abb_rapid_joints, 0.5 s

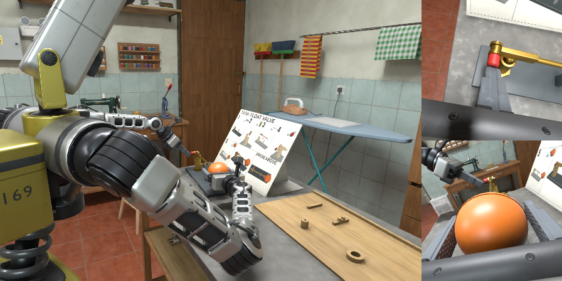R joints 37 27 -45 78 -49 26 -84, 587 -26 91, 53 85 -1, 84 -53 -7, 88. L joints 82 38 -90 66 90 -39 -6, 680 201 90, 60 -36 -72, -52 -86 0, 0. Torso joints 380. Base. Camera -220 -601 472, 77 58 -26, 60 -80 1
T_ROB_R: MoveAbsJ [36.8,26.5,-45.3,77.8,-49.4,26.1,-84.1], vmax, fine, tool0;
T_ROB_R: g_MoveTo 87.6;
T_ROB_L: MoveAbsJ [81.7,38.2,-90.0,65.6,90.0,-38.5,-5.7], vmax, fine, tool0;
T_ROB_L: g_MoveTo 0.0;
Set_torso [379.9];
Set_base [0.0,0.0,0.0];

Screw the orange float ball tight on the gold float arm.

T_ROB_R: MoveAbsJ [33.3,22.6,-37.5,77.3,-60.1,30.7,-119.2], vmax, fine, tool0;
T_ROB_R: g_MoveTo 77.7;
T_ROB_L: g_MoveTo 0.5;
